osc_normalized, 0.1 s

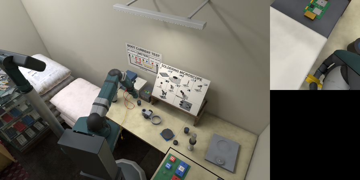R 679 9 852, 49 51 -70, -25 -69 -68, 1, tips 17 35 106, 19 56 108, 7 45 63. Base. Camera -416 -466 2156, 64 26 -72, 28 -95 -9

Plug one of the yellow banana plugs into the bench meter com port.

[0.006, -0.003, 0.002, 0.000, 0.000, 0.000, 1.00, 0.000, 0.000, 0.000, 0.000, 0.000, 0.000, 0.000, 0.000, 0.000, 0.000, 0.000, 0.000]
